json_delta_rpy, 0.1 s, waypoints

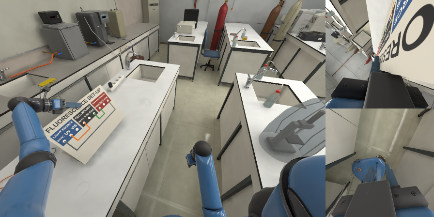R 374 -248 62, 11 -1 -99, 1 -100 1, 31. L 746 370 309, 48 -68 -55, 46 73 -50, 7. Base. Head -11 43. Camera 112 -16 801, 71 -14 -69, -20 -98 0

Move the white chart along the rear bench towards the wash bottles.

{"right": {"position": {"x": -0.4, "y": -0.1, "z": 0.2}, "rotation": {"roll": 0.0, "pitch": 0.0, "yaw": 0.1}}, "left": {"position": {"x": -0.3, "y": 0.9, "z": 1.8}, "rotation": {"roll": 0.1, "pitch": 0.2, "yaw": 0.6}, "grip": 0.00}, "base": {"forward": 41.2, "left": -23.9, "turn_left": 0.0}}
